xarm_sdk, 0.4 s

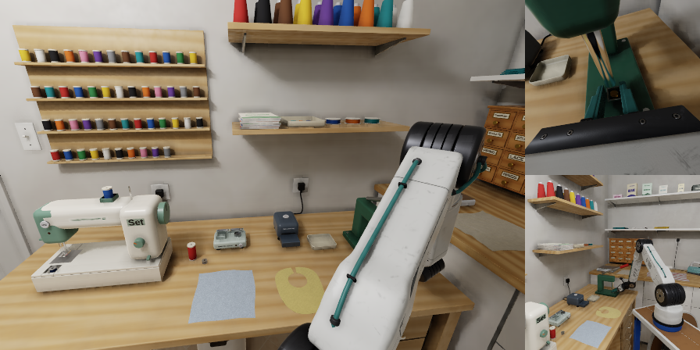R 293 -716 46, 62 -62 -48, -70 -71 0, 26. Camera 187 161 643, 58 -74 -34, -79 -61 0
arm.set_servo_cartesian([293.4, -716.4, 45.9, 179.8, -61.0, -44.5])
arm.set_gripper_position(197)

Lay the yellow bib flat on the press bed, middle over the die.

arm.set_servo_cartesian([260.5, -681.8, 67.6, 179.9, -56.6, -44.9])
